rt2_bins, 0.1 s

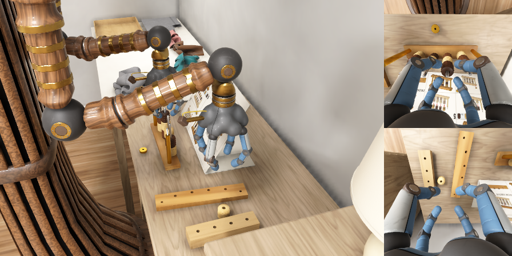R 458 -309 213, 0 0 -100, 71 70 1, 58, tips 0 -39 178, 39 0 179, 0 39 178, -40 0 178. L 377 100 148, 0 0 -100, -71 70 -1, 50, tips 0 35 178, 34 1 179, -1 -35 178, -34 0 179. Base. Camera 176 -1028 836, 22 80 -56, 96 -27 -2

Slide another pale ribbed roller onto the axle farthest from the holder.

0 128 128 128 128 128 128 178 128 128 128 128 128 128 128 128 128 128 128 128 130 135 141 128 128 128 179 128 128 128 128 128 128 128 128 128 128 128 128 128 128 128
